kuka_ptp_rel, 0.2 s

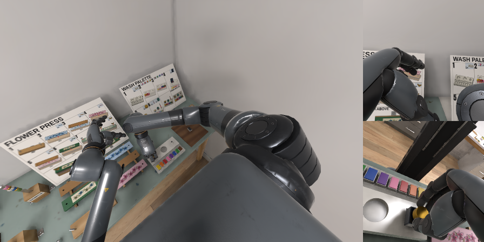R joints 43 34 -62 88 89 -94 -111, 426 -98 864, 0 0 -100, -97 24 0, 19, tips 17 28 123, 25 64 124, 6 64 124, -14 43 57. L joints 2 16 -39 117 -20 -44 82, 548 -7 1073, 42 -64 -65, -91 -29 -30, 96, tips 17 13 122, 29 -106 123, 6 -107 125, -18 -107 121. Torso joints 788. Base. Camera 109 -46 1535, 48 -38 -79, -62 -78 0

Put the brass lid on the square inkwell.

R: PTP_REL {A1 -3.49, A2 2.47, A3 3.45, A4 2.64, A5 0.37, A6 5.17, A7 8.84}
R: GRIP(4.6)
